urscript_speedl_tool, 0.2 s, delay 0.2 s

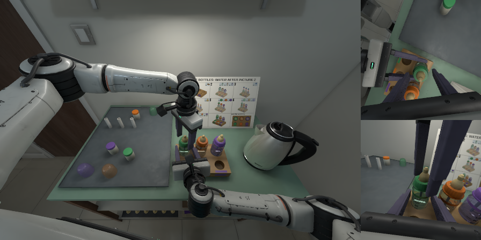R 20 485 314, -13 43 89, 99 0 14, 63. L 19 426 315, 0 100 0, -56 0 83, 72. Base. Head 12 44. Camera 557, 0 69 72, 100 0 0

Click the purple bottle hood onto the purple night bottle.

speedl(in_tool([-0.058, 0.028, -0.128, 0.02, 0.00, -0.01]), a=5) # right
rq_move(129) # right
speedl(in_tool([0.098, 0.043, -0.048, -0.01, 0.02, -0.30]), a=5) # left
rq_move(112) # left
set_base([0.000, 0.000, 0.00])
set_head([0.00, 0.00])
